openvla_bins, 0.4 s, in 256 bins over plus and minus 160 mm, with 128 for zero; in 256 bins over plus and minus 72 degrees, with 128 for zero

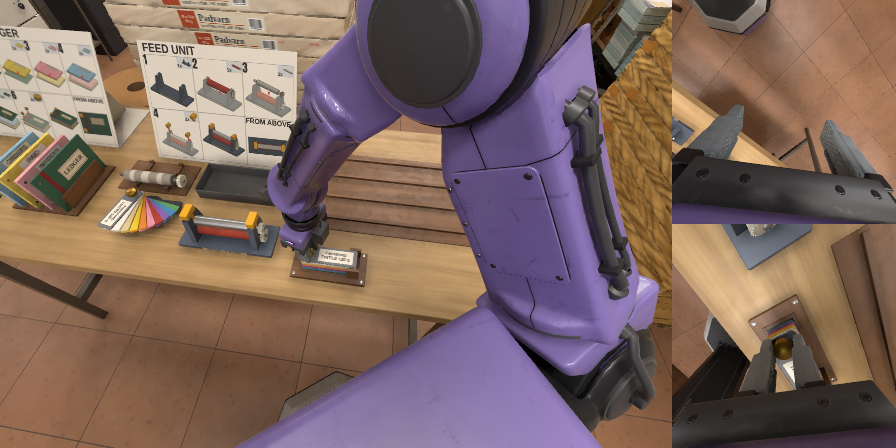R -60 57 629, 0 56 83, 44 -75 50, 23. L -516 181 316, 0 56 83, -89 38 -25, 94. Base. Head -27 56. Camera 617, 0 -56 -83

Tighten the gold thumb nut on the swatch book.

128 127 128 127 132 134 37 128 128 128 128 128 128 255 128 128 128 128 128
